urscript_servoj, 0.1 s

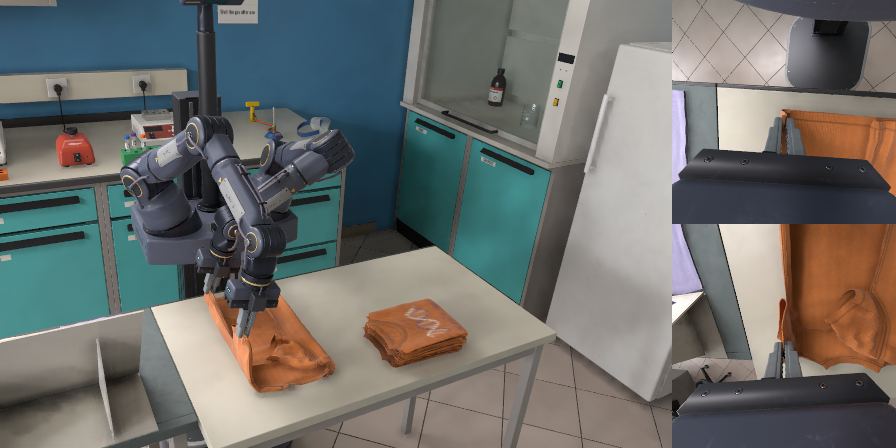R joints -31 67 -33 63 -2 63 15, 600 -112 117, 0 -23 -97, 0 97 -23, 3. L joints -8 69 39 107 -58 45 85, 300 -102 52, -21 -21 -95, 0 98 -21, 6. Torso joints 575. Base. Camera 1613 -454 898, -79 44 -43, 46 89 6
servoj([-0.5370, 1.1613, -0.5816, 1.0918, -0.0394, 1.1074, 0.2601]) # right
rq_move(247) # right
servoj([-0.1311, 1.2001, 0.6852, 1.8727, -1.0194, 0.7782, 1.4778]) # left
rq_move(242) # left
set_torso([0.575])
set_base([0.000, 0.000, 0.0000])

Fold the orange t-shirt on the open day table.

servoj([-0.5932, 1.2058, -0.5909, 1.0490, -0.0529, 1.1499, 0.3189]) # right
rq_move(243) # right
servoj([-0.0576, 1.1735, 0.6914, 1.9326, -1.0399, 0.7131, 1.4447]) # left
rq_move(238) # left
